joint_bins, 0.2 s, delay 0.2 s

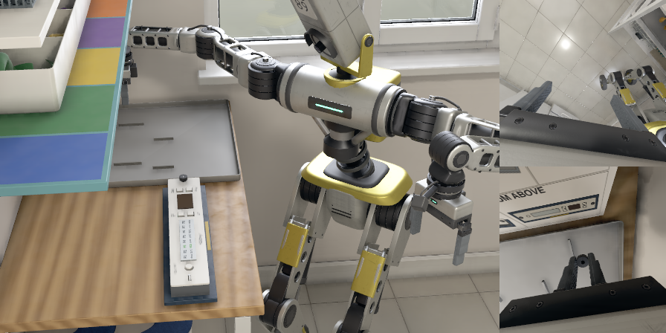R joints 89 119 -91 51 91 -89 -20, 15 -768 83, 0 -1 -100, -74 -67 1, 21. L joints 111 80 -91 111 -79 107 -172, 358 380 199, 0 0 -100, -42 -91 0, 110. Torso joints 362. Base. Camera 1553 739 1075, -72 -48 -51, -56 83 -1

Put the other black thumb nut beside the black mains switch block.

125 142 135 162 129 122 121 0 128 128 128 128 128 128 128 255 128 128 128 128
